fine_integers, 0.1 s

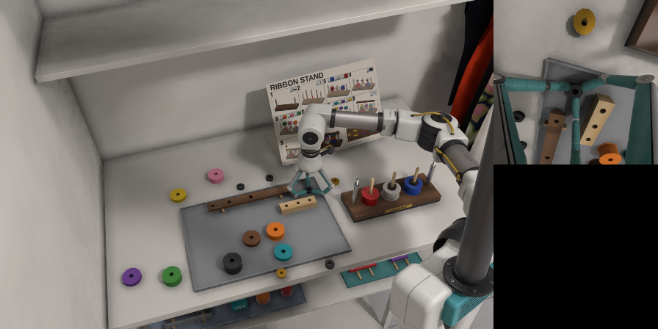R 617 -132 -9, 0 0 -100, -83 55 0, 22, tips 0 -18 166, 15 9 166, -15 9 167. Base. Camera -144 538 1133, 62 -36 -70, -55 -83 -7
61683,-13202,-875,14843,-27682,78,2213,0,-1776,16619,1494,880,16632,-1491,877,16712,0,0,0

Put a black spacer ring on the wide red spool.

61367,-14481,3216,15142,-27514,56,766,0,-1265,16410,824,474,16340,-783,436,16367,12,-2,0
